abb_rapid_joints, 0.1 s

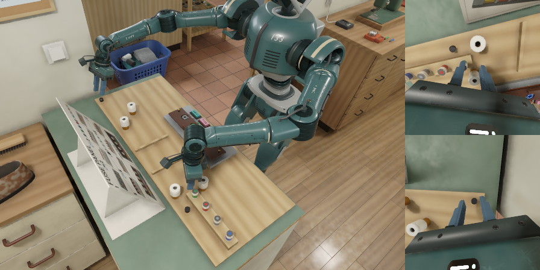R joints 76 45 -80 46 -91 63 -16, 648 -430 71, 35 9 -93, 26 -97 0, 33. L joints 88 29 -97 62 -88 79 7, 600 213 94, 5 -3 -100, -44 -90 1, 33. Torso joints 429. Base. Camera 910 639 873, -44 -53 -73, -80 59 5
T_ROB_R: MoveAbsJ [76.1,44.8,-79.9,46.0,-91.4,62.9,-16.0], vmax, fine, tool0;
T_ROB_R: g_MoveTo 32.9;
T_ROB_L: MoveAbsJ [87.9,29.5,-96.8,62.4,-88.0,79.0,7.0], vmax, fine, tool0;
T_ROB_L: g_MoveTo 33.0;
Set_torso [429.2];
Set_base [0.0,0.0,0.0];

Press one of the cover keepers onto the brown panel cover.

T_ROB_L: MoveAbsJ [86.5,26.9,-96.3,49.7,-87.7,77.8,6.3], vmax, fine, tool0;
Set_base [-0.1,0.1,0.0];
